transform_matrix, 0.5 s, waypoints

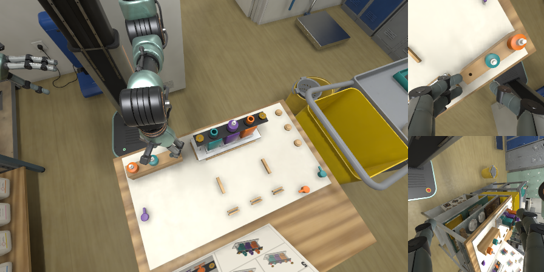R 188 -76 196, -3 76 -65, 1 65 76, 126, tips 0 -75 146, 12 74 147, -12 74 147. L 468 260 162, 0 0 -100, -48 -88 0, 44, tips 0 31 146, 12 -30 147, -12 -30 146. Base. Camera 660 321 692, -37 11 -92, 18 98 5
right matrix: -0.999 0.010 -0.033 0.188 -0.019 0.654 0.757 -0.076 0.029 0.757 -0.653 0.196; gripper: 0.126; thumb: 0.000 -0.075 0.146; index: 0.012 0.074 0.147; middle: -0.012 0.074 0.147
left matrix: 0.879 -0.478 0.004 0.468 -0.478 -0.879 -0.004 0.260 0.005 0.002 -1.000 0.162; gripper: 0.044; thumb: 0.000 0.031 0.146; index: 0.012 -0.030 0.147; middle: -0.012 -0.030 0.146
base: 0.000 0.000 0.000

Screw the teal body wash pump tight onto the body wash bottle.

right matrix: -0.999 0.010 -0.033 0.188 -0.019 0.654 0.756 -0.077 0.029 0.757 -0.653 0.196
left matrix: 0.949 -0.317 0.005 0.478 -0.317 -0.949 0.004 0.208 0.003 -0.005 -1.000 0.127; middle: -0.012 -0.031 0.146
